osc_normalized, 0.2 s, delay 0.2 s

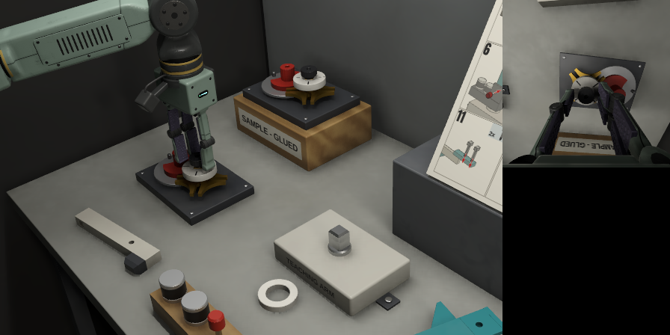R 714 69 81, 1 1 -100, 22 98 1, 41. Base. Camera 12 -597 664, 66 52 -54, 57 -82 -10

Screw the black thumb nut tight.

[0.000, 0.000, 0.000, 0.000, 0.000, 0.415, 0.32, 0.000, 0.000, 0.000]
